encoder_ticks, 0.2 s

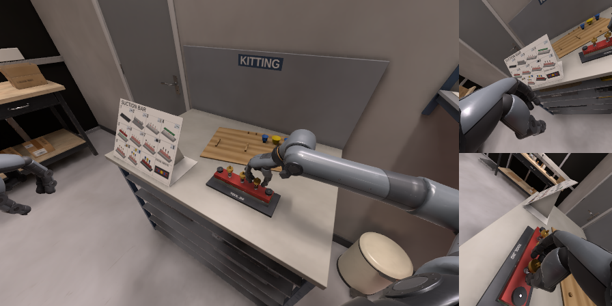R joints 11 81 -18 131 74 -55 9, 499 -243 951, -1 -1 -100, 78 63 -1, 31, tips 16 23 124, 26 71 125, 6 71 124, -13 40 64. L joints 75 126 -60 142 105 -51 25, 450 300 1129, 0 0 -100, -96 29 0, 32, tips 17 -22 124, 26 -71 124, 6 -71 124, -13 -40 67. Torso joints 646. Base. Head -17 38. Camera 132 -25 1413, 75 -23 -62, -29 -96 0
2177,2966,1848,3536,2886,1426,2151,31,16,23,124,26,71,125,6,71,124,-13,40,64,2902,3481,1368,3667,3245,1467,2328,32,17,-22,124,26,-71,124,6,-71,124,-13,-40,67,646,0,0,2048,1856,2486

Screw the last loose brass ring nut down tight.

2258,2928,1844,3429,3148,1337,1736,31,16,23,124,25,71,125,6,70,124,-13,40,66,2902,3482,1368,3667,3246,1467,2327,32,17,-22,124,26,-71,124,6,-71,124,-13,-40,66,646,0,0,2048,1855,2486
